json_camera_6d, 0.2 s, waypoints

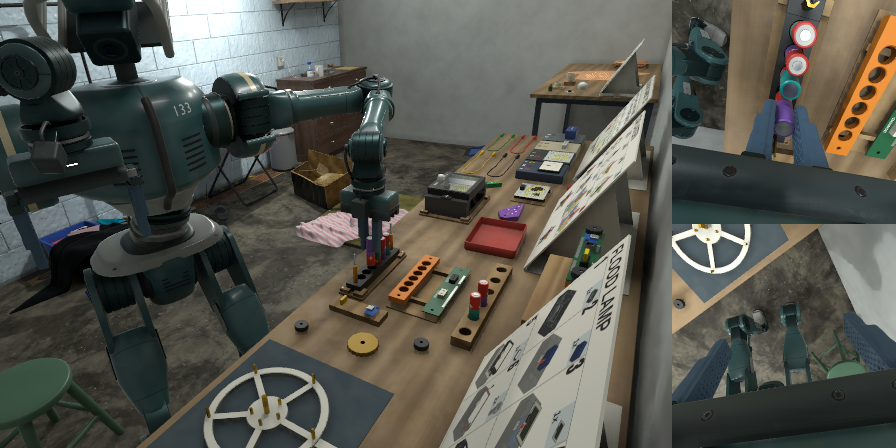R -306 23 561, 6 90 44, -80 30 -51, 110. L 73 43 930, 6 90 44, 83 20 -52, 17. Base. Camera 1328, -6 -90 -44
{"right": {"position": [-0.306, 0.023, 0.561], "rotation": [0.593, 0.318, -0.740, -0.803, 0.305, -0.512], "gripper": 0.110}, "left": {"position": [0.073, 0.043, 0.930], "rotation": [0.554, -0.395, 0.733, 0.830, 0.196, -0.522], "gripper": 0.017}, "base": [0.000, 0.000, 0.000]}

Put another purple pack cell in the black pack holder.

{"right": {"position": [-0.306, 0.023, 0.561], "rotation": [0.593, 0.318, -0.740, -0.803, 0.305, -0.512], "gripper": 0.110}, "left": {"position": [0.076, 0.061, 0.941], "rotation": [0.552, -0.396, 0.734, 0.831, 0.192, -0.522], "gripper": 0.000}, "base": [0.000, 0.000, 0.000]}
